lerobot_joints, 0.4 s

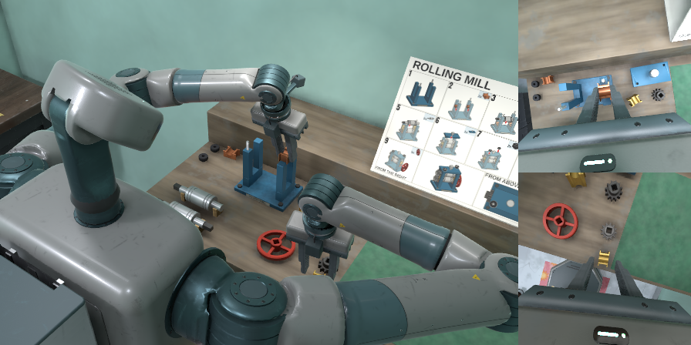R joints 77 45 -83 140 -108 95 84, 449 -176 79, 17 3 -98, 16 -99 0, 51. L joints 82 21 -75 98 -115 97 72, 687 53 152, 33 0 -95, 0 -100 0, 27. Torso joints 704. Base. Camera -285 -490 1008, 65 42 -64, 55 -84 1
{"right_j1.pos": 76.8, "right_j2.pos": 45.1, "right_j3.pos": -82.9, "right_j4.pos": 140.5, "right_j5.pos": -108.2, "right_j6.pos": 94.7, "right_j7.pos": 84.2, "right_grip.pos": 39, "left_j1.pos": 82.2, "left_j2.pos": 21.1, "left_j3.pos": -75.2, "left_j4.pos": 98.2, "left_j5.pos": -114.8, "left_j6.pos": 97.3, "left_j7.pos": 72.3, "left_grip.pos": 21, "t1.pos": 703.7, "forward.pos": 0.0, "left.pos": 0.0, "turn_left.pos": 0.0}

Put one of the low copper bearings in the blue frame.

{"right_j1.pos": 76.8, "right_j2.pos": 45.1, "right_j3.pos": -82.9, "right_j4.pos": 140.4, "right_j5.pos": -108.2, "right_j6.pos": 94.7, "right_j7.pos": 84.2, "right_grip.pos": 39, "left_j1.pos": 78.0, "left_j2.pos": 21.3, "left_j3.pos": -77.6, "left_j4.pos": 98.0, "left_j5.pos": -118.9, "left_j6.pos": 93.7, "left_j7.pos": 72.6, "left_grip.pos": 0, "t1.pos": 703.8, "forward.pos": 0.2, "left.pos": 0.1, "turn_left.pos": 0.0}
